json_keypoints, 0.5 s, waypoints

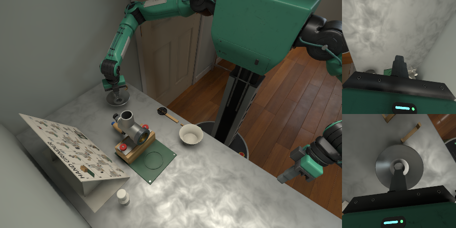R 467 -507 77, -8 -15 -99, -87 50 0, 0. L 480 353 264, 40 -22 -89, 91 3 40, 0. Base. Camera 889 219 864, -50 -39 -77, -63 77 2
{"right": {"points": [476.7, -489.3, 195.6, 475.2, -512.0, 77.3, 457.9, -501.9, 77.3]}, "left": {"points": [432.0, 379.8, 371.0, 489.0, 353.4, 268.3, 470.7, 352.9, 260.2]}, "base": [0.0, 0.0, 0.000]}

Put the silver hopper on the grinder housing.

{"right": {"points": [475.8, -488.4, 148.4, 474.3, -511.0, 30.1, 456.9, -501.0, 30.1]}, "left": {"points": [431.8, 379.6, 371.1, 488.7, 353.3, 268.4, 470.4, 352.8, 260.3]}, "base": [0.0, 0.1, 0.000]}
